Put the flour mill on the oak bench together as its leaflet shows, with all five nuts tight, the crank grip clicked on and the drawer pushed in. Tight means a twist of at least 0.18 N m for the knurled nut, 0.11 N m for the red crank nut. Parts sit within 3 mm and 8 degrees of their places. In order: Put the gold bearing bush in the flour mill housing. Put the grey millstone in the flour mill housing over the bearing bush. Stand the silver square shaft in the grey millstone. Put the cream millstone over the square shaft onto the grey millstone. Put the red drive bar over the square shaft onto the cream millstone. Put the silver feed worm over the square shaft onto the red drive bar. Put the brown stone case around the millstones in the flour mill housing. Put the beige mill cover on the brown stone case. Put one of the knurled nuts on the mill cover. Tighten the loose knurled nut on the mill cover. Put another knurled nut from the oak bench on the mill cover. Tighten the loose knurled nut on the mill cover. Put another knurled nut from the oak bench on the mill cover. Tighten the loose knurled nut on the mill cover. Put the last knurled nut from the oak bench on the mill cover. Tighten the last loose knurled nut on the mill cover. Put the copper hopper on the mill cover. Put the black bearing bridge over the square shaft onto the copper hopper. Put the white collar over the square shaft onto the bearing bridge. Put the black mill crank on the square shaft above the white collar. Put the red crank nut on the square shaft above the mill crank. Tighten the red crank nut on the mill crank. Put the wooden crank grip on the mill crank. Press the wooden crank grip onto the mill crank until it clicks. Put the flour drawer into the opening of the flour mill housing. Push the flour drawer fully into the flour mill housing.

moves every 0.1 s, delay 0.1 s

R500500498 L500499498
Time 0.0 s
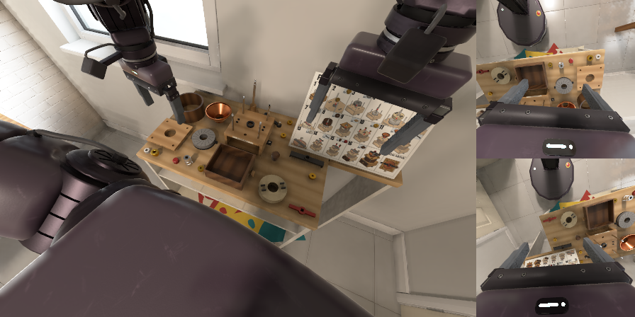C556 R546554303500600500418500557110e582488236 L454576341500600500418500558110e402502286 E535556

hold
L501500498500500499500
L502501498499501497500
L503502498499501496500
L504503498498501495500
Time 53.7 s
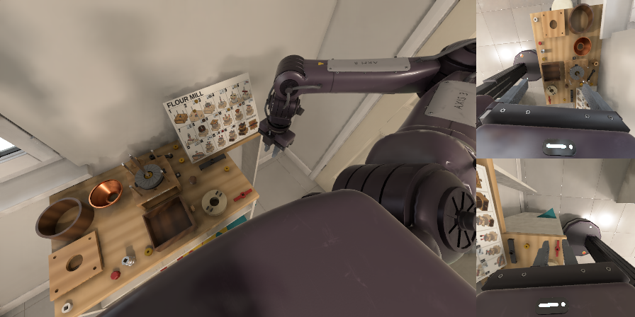C556 R537629345500600500563500423026e602541318 L406552293500600500466500594110e412485216 E471556

E628500
E623500
E604500
E572500
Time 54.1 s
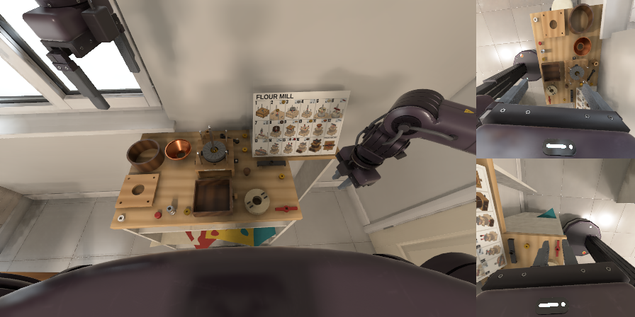C556 R588629311500600500514500401026e631541255 L449552334500600500520500598110e414485265 E502556

hold
hold
hold
hold
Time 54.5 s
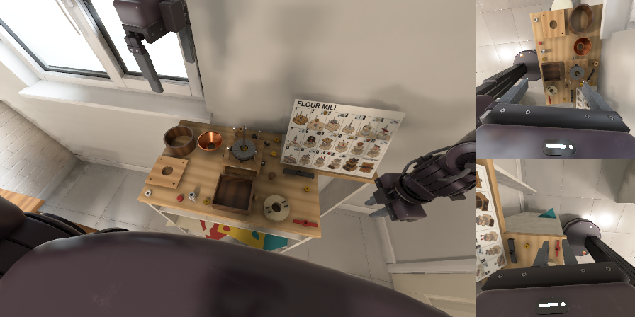C556 R601629294500600500496500400026e632541230 L468552342500600500538500593110e421485281 E512556

hold
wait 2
L502505497500501500500
L507511495501503499500
L513521492502507499500
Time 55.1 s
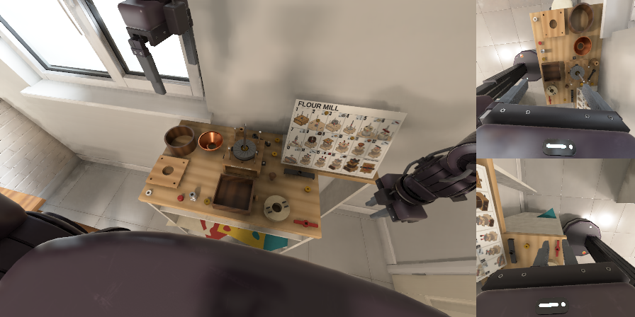C556 R601629294500600500496500400026e632541230 L470554342501600500540500592110e420486282 E512556

L518531490503511499500
L523537488504513498500
L526539487504515498500e492517522
L526538487504517498500e497518524
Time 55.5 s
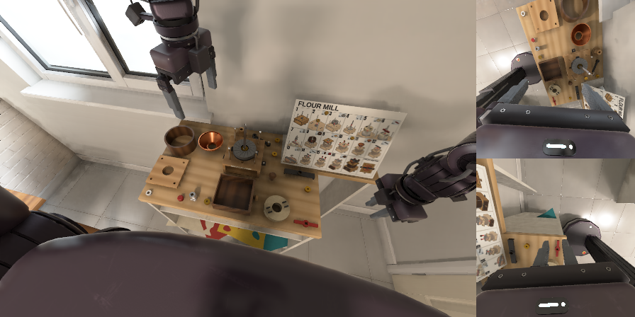C556 R601629294500600500496500400026e632541230 L479568338502600505555495584110e417490287 E512556

L524537488505517498500e500519525
L523536489505517498500e504516522
L523534489505517498500
L522532488506517499500
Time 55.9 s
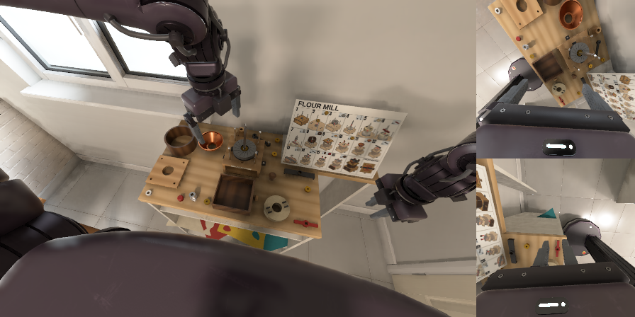C556 R601629294500600500496500400026e632541230 L490585333506599510574488566110e416498297 E512556

L521532489506517499500
L520532490506516499500
L520531490506516500500
L520530490506517501500e528504514
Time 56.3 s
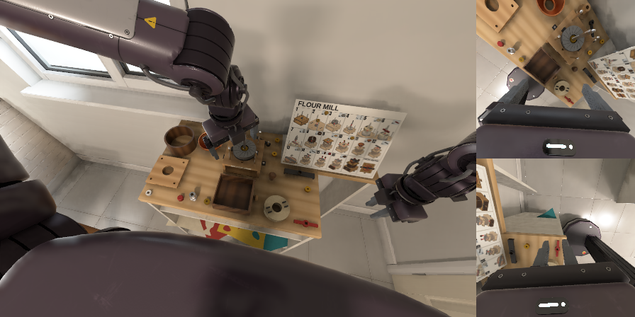C556 R601629294500600500496500400026e632541230 L500599329511598517588483543110e423501304 E512556

L520530490506517501500e530505513
L519531490506516500500e530508514
L519531490507516500500
L520530490507516501500
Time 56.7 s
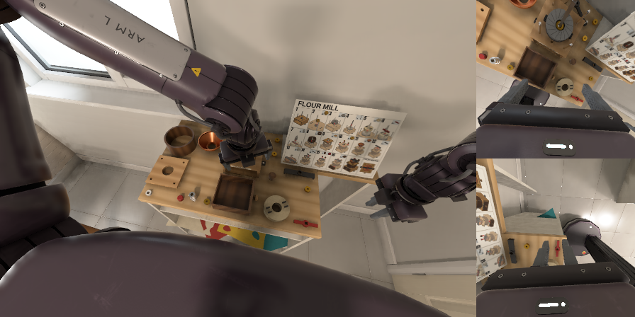C556 R601629294500600500496500400026e631541230 L511615324515596524597481514110e440505312 E512556

L520530490507516502500
L521532489507516502500
L522532489507516502500e542518506
L522533489507516502500e544519502
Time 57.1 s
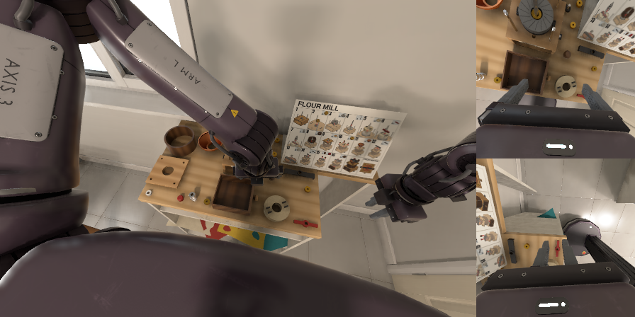C556 R601629293500600500496500400026e631541230 L520628320518594529598484491110e453510315 E512556

L522534489508515502500
L523536488508515502500e540534503
L524538488508515503500e530548508
L523538489507514503500e521556509
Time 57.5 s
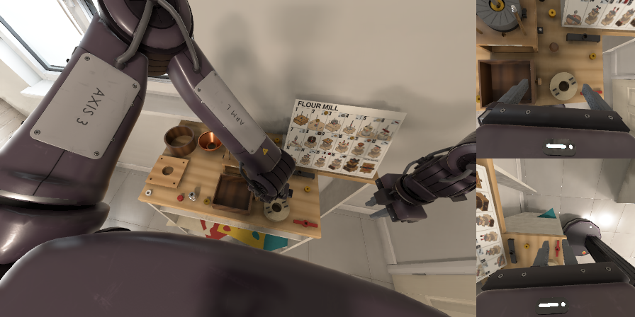C556 R601629294500600500495500400026e631541230 L531644316521591535594491466110e472521316 E512556

L521536489506512502500e515555506
L517531491505509502500e510547502
L512524493504507502500e508537501
L506516495503504501500e504525501
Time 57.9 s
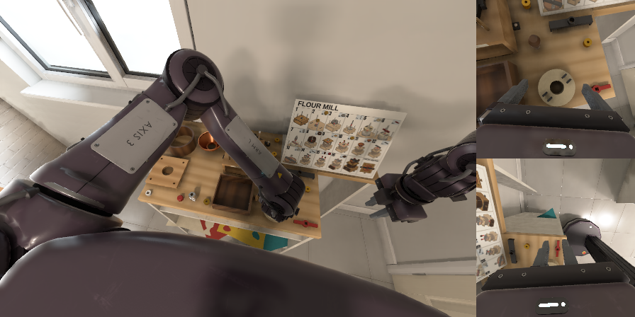C556 R601629293500600500496500400026e631541230 L540661311524589539586500449110e481548318 E512556

L502510497e499517501
L500505499
L498501500
L498499499500501500500
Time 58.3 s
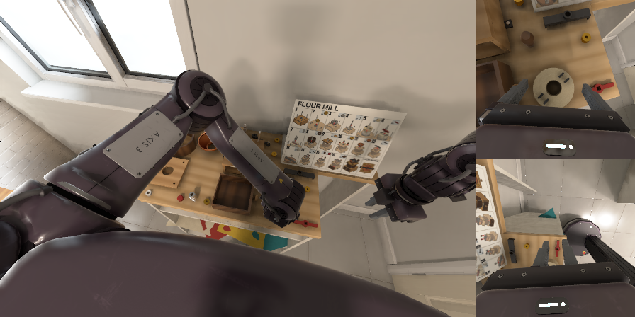C556 R600629294500600500496500400026e631541230 L541664311524588540586500448110e480552319 E512556

hold
hold
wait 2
L498500500
L497500501
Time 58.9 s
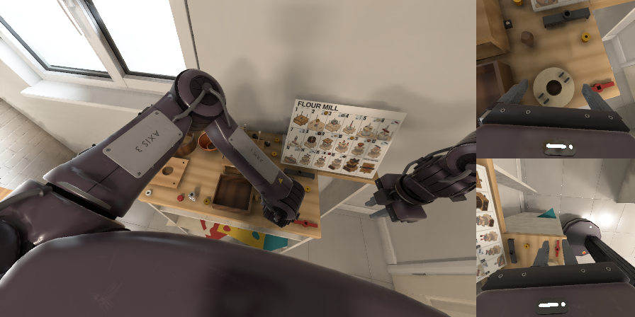C556 R601629294500600500495500400026e631541230 L541664311524588540585500447110e480552319 E512556

hold
L498499499
hold
hold
